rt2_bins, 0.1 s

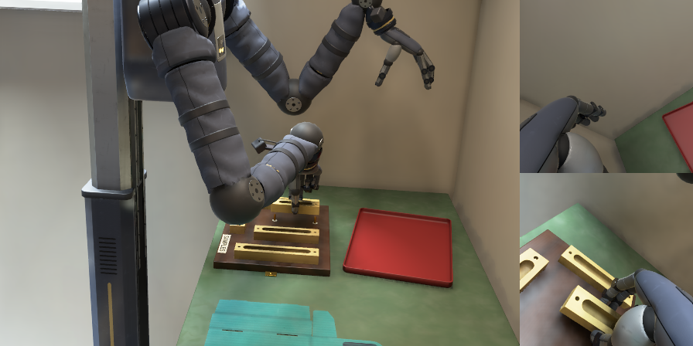R 300 58 61, 0 0 -100, -1 100 0, 29, tips 15 25 124, 24 69 125, 6 69 125, -10 42 56, -22 42 51. L 542 222 331, 0 0 -100, -100 0 0, 96, tips 15 12 123, 21 -106 124, 4 -106 125, -13 -107 122, -28 -104 102. Camera 318 -1409 683, -7 93 -35, 100 8 4

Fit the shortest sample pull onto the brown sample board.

0 128 128 127 129 128 128 218 128 128 128 128 128 128 128 128 128 128 128 128 128 128 128 128 128 128 128 128 128 0 128 128 128 128 128 128 128 128 128 128 128 128 128 128 128
